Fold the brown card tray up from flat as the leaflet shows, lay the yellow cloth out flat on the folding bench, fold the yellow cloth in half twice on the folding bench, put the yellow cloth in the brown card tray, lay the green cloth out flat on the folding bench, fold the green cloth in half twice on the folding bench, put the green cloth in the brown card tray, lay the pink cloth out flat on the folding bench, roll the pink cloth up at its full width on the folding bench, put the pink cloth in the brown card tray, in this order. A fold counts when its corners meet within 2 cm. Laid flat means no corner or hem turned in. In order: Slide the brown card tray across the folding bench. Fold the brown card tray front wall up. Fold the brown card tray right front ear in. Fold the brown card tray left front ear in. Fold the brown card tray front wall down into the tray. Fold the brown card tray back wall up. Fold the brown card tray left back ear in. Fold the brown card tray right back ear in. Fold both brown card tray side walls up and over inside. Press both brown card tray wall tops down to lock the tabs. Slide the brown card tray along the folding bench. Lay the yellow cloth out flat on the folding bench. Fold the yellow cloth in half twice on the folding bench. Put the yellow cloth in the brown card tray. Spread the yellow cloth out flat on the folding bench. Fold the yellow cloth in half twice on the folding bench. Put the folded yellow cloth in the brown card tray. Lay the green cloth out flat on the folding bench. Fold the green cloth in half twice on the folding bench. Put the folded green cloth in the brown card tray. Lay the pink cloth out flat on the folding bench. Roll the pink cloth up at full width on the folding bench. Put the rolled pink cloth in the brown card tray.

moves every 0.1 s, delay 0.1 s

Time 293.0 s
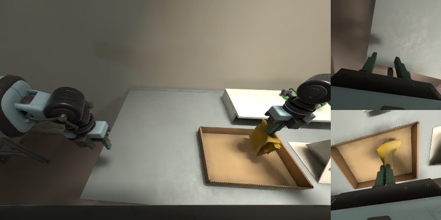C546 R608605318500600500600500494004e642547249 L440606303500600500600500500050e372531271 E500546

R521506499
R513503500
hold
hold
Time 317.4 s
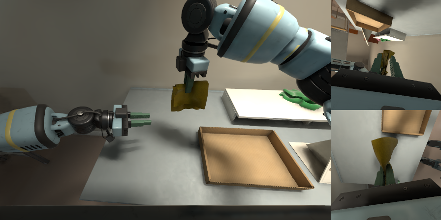C546 R520566338500600500525500403005e585530300 L485590324593526525475500597024e371557271 E500546

hold
hold
hold
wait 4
L508498504500503499500
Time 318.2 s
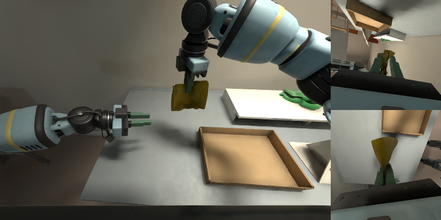C546 R520566338500600500525500403005e585530300 L485590324593526525475500597024e371557271 E500546

L515496509500506498500
L517496512500507499500e516504518
L517495512501508499500e518502518
L517495511500508498500e518504517
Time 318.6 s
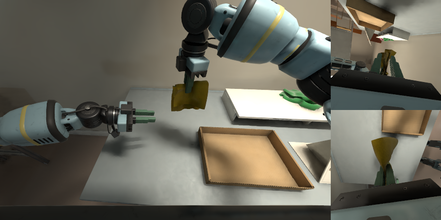C546 R520566338500600500525500403005e585530300 L491588328595525518482500598024e375559276 E500546

L517496510500507498503
L517497510500507498500
L516495510500506498495
L516499506500504499500
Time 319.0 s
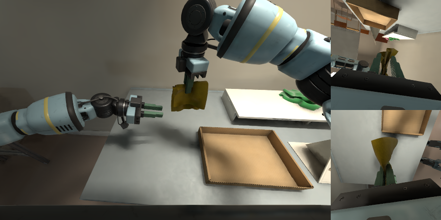C546 R520567338500600500525500403005e585530300 L498587333597522506494500600027e384561284 E500546

L515501502
L514501500
L514501500
L514501501
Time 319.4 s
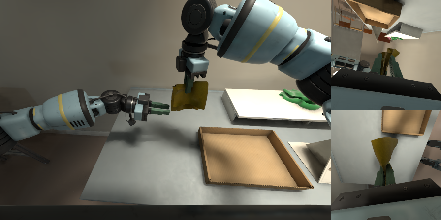C546 R520566338500600500525500403005e585530300 L505587334598521503497500600022e390563288 E500546

L513501501
L508500500
L503500499
hold
